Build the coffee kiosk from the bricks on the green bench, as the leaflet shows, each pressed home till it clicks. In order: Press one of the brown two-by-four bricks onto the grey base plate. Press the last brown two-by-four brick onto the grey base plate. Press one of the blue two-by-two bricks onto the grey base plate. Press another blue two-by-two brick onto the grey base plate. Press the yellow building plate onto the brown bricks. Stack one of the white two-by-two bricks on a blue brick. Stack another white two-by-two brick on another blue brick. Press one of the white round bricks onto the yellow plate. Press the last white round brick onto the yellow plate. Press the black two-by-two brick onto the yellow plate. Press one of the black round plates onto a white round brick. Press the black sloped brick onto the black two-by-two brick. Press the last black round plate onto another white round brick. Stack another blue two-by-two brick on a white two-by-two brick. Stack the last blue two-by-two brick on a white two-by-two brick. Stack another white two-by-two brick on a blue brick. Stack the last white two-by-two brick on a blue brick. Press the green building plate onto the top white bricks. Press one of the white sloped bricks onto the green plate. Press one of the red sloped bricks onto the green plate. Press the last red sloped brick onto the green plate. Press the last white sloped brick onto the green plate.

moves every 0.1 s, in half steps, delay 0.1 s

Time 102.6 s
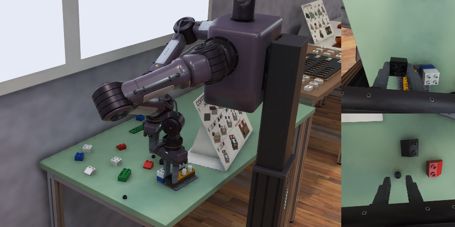C524 R489720663500600500466500406029e520608716 L507713599500600500433500574030e463618545

L519514557500484500500
L514512531502490499500
L507506510
hold
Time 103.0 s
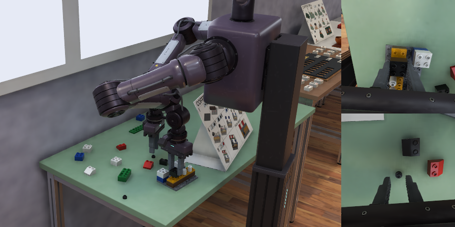C524 R490720663500600500466500406029e520608716 L511714613500600500425501566030e461625563

hold
hold
hold
hold
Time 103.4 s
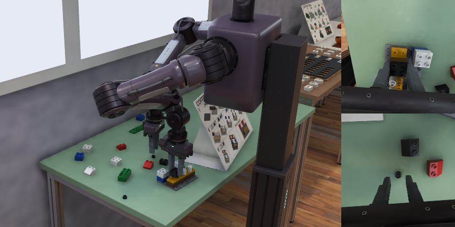C524 R489720663500600500466500406029e520608716 L511715613501600500424500565030e461625562

hold
hold
L501500497
hold
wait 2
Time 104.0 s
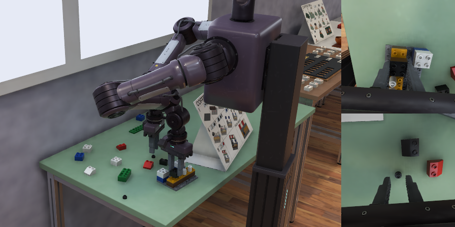C524 R489720663500600500466500406029e520608716 L511715612500600500424500565030e461625562

R503514501 L503502501
R503528501 L505504502
R502532499 L505504502
R502526499500500500471 L503504501
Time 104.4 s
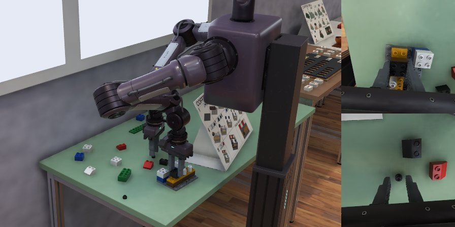C524 R490724663500600500465500406029e520610715 L511716613501600500424500566030e461625562

R502514499 L502504499
L502504499
L502508499
L502516499
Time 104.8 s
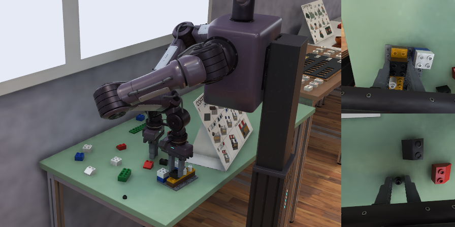C524 R489727663500600500465500406017e519613714 L511716613500600500424500565030e462626562

hold
hold
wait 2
L502504499
L502500499498500501510
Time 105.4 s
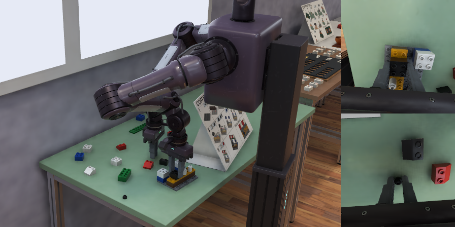C524 R490727663500600500465500406015e519613714 L511717613500600500424500566030e462626562

L502500499498500501506
hold
hold
hold
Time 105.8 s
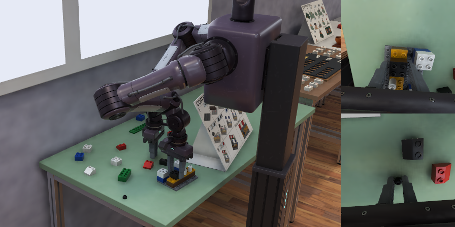C524 R489727663500600500465500406015e519613714 L511717613500600500424500566040e462626563

hold
L503496501
L503480501e493486503
R502498499 L500466500e486470508
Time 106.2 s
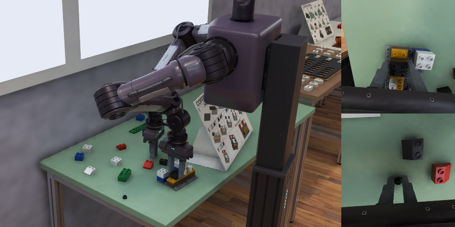C524 R489726663500600500465500406015e519613714 L511717613500600499424500566036e462626563

R505484498 L488466492e484456499
R509468491500498500500 L475474483500500500492e489456472
R518460476500492500500 L451486470e500458432
R533460456500484500500 L432498456e513462404
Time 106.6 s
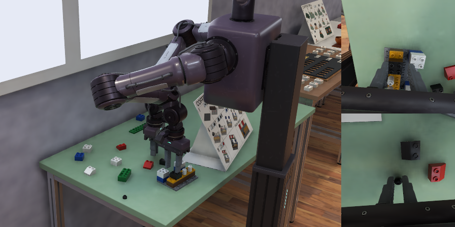C524 R491722662500600500467500406015e519611715 L507710610500600500424500566036e459618561

R546462437500480500500 L419508449e523462397
R555464424502476499500 L415516449
R558468421502474499500 L416522451
R560472420500472500500e471496441 L416524451
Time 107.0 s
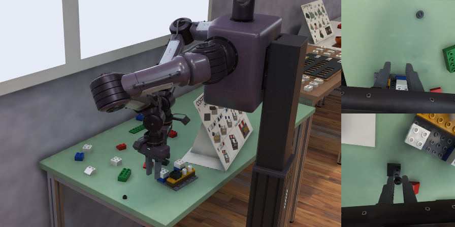C524 R500714647500600500483500402015e516608710 L488713600501600500424501565028e463611541

R560476420498472501500e473498435 L417524452
R560480420500474500500 L423524456
R558492425500476500500 L443518467
R552500432500476500500 L464512479
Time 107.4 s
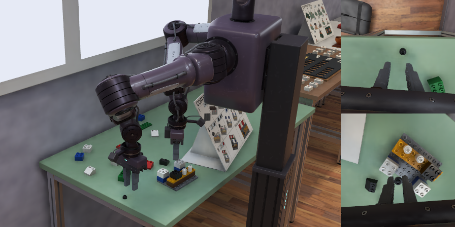C524 R512709629500600500503500400015e509608696 L471718590501600500424501565028e469607529

R539508451500482500500 L485506491
R526512470498490501500
R512510488
R505504498
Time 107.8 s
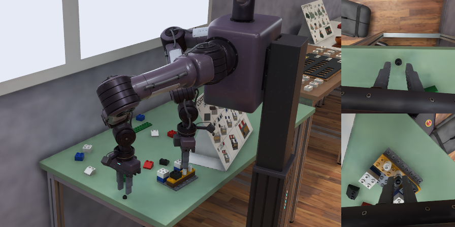C524 R519711619500600500514500401015e507611685 L467720588501600500424500565028e470607527

hold
hold
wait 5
L503498503
hold
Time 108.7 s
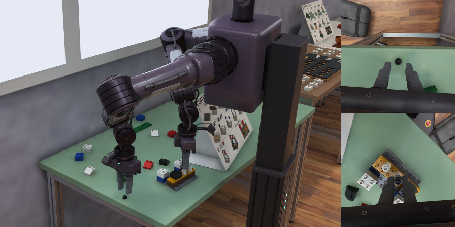C524 R519712619500600500514500401015e507612684 L467720588500600500424500565028e470607527

hold
hold
R503502501
R503504503
R503504503
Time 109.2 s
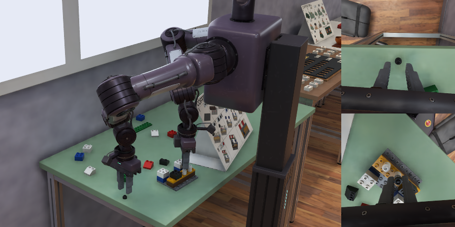C524 R519712619500600500514500401015e507612684 L467720588500600500424500565028e470607528

R501504502
R501504502
R503504501
R503506501
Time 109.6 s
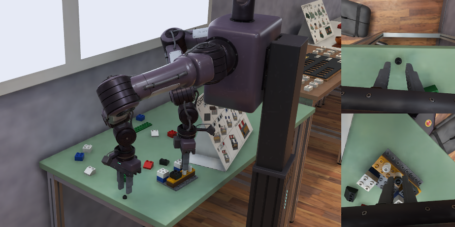C524 R519713619500600500514500401015e507612684 L467720588500600500424500565028e470607528

R503510501
hold
hold
R503502501
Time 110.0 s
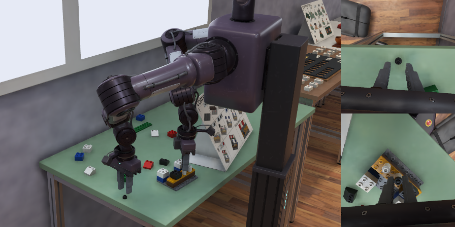C524 R519714619500600500514500401015e507613684 L467720588500600500424500565028e470607528

R503500501500500500510
hold
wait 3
R503498501
R503496501
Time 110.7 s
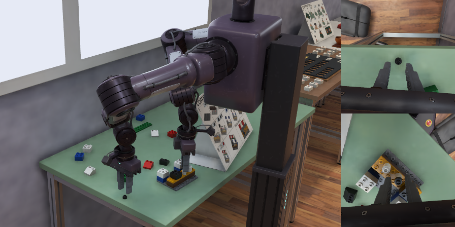C524 R519714619500600500514500401025e507613684 L467720588500600500424500565028e470607528

R502482504
R499470507500502500520
R488472523500510500500
R477482541500518500500
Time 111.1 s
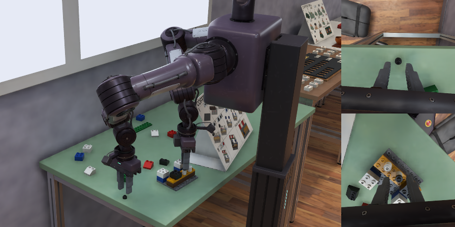C524 R519710620500600500514500401039e507611686 L467720588500600500424500565028e470607528

R468494559500526500500
R460504571500532500500
R457516575500534500500
R457526575500534500500
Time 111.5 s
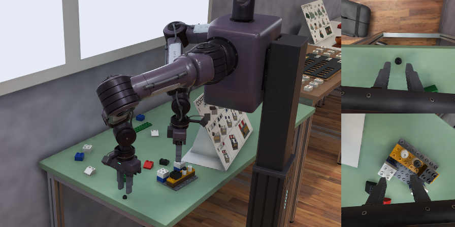C524 R512709632500600500495500400045e510608698 L467720588500600500424500565028e470607528

R460534571500532500500
R464538565500528500500e523508540
R473534547500520500500
R485526529501512502500
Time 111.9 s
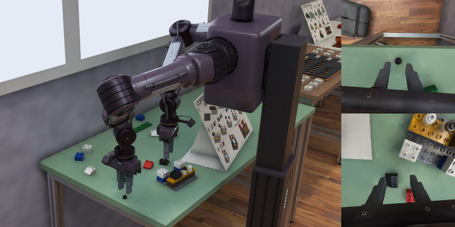C524 R503716647500600500471500404045e516610710 L467720588500600500424500565028e470607527

R495514513501506502500
hold
hold
R503514501
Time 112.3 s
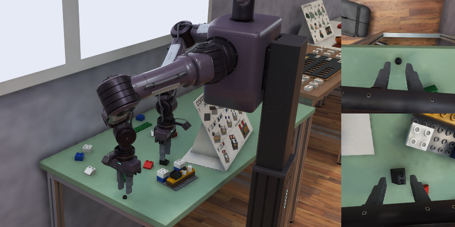C524 R501720651500600500466500406045e517611712 L467720588500600500424500565028e470607527

R501528502
R501532502
R500526500500502500460
R504514500500500500460
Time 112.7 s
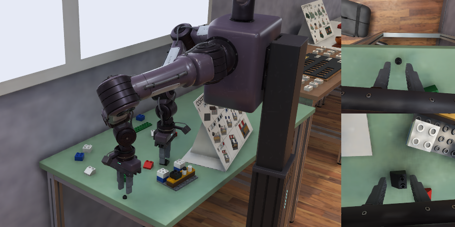C524 R501725651500600500466500406045e518614711 L467720588500600500424500565028e470607527

R503504501500500500460
hold
hold
R503498501498500501469
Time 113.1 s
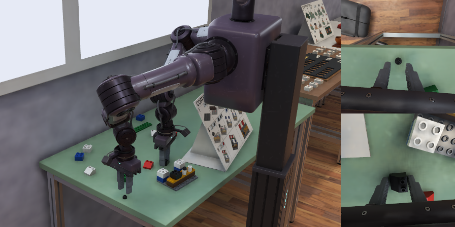C524 R501727651501600500465501406031e518615710 L467720588500600500424500565028e470607527

R502496499
R504482498501502502500
R504468494501510502500
R507458481500528500500
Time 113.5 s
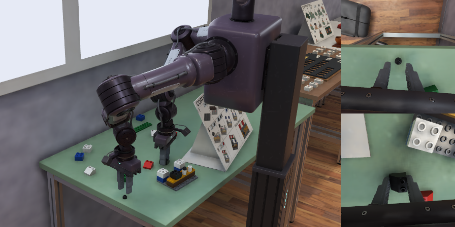C524 R501725651500600500465500407031e518615711 L467720588500600500424500565028e470607527

R512452468499546498500
R515452460500558500500e491500484
R515454456502566499500e487502475
R516460453502568499500e481494467
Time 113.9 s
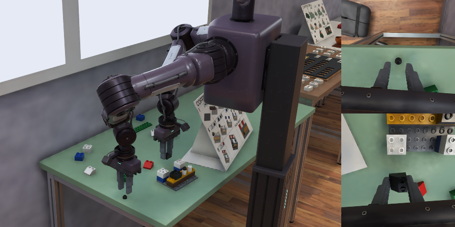C524 R502715645500600500437499422031e517614710 L467720588500600500424500565028e470607527

R518466452500570500500e478486462
R516472453500570500500e476478458
R516478453500568500500e476474452
R516486453500568500500e480486452
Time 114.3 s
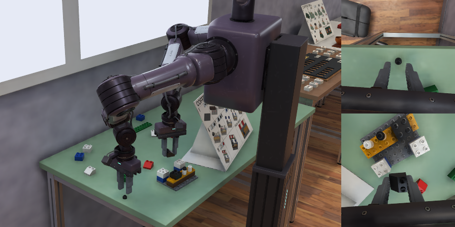C524 R505708634500600500406500465031e512611702 L467720588500600500424500565028e470607527

R518492452500570500500e483490453
R517498455500570500500e486496456
R517502455500570500500e492514459
R519510454500568500500e498532461
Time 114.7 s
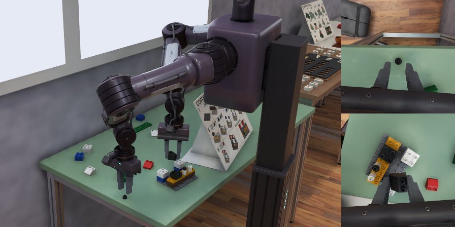C524 R508706624500600500401500516031e508609691 L467720588500600500424500565028e470607528

R515518456498566501500e502540462
R511524466498550501500e504534470
R509524476500534500500
R506514489500518500500
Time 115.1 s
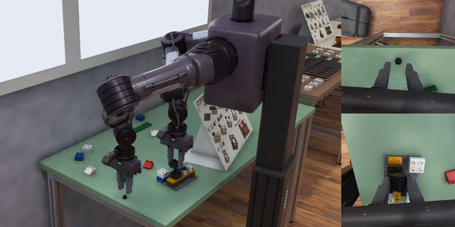C524 R511710614500600500419500559031e508616683 L467720588500600500424500565028e470607528

hold
hold
hold
hold
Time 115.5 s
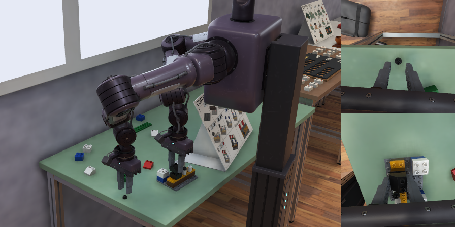C524 R511712613500600500424500565031e508618681 L467720588500600500424500565028e470607528

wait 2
R503502501
R503506501
R503506501
R503504501
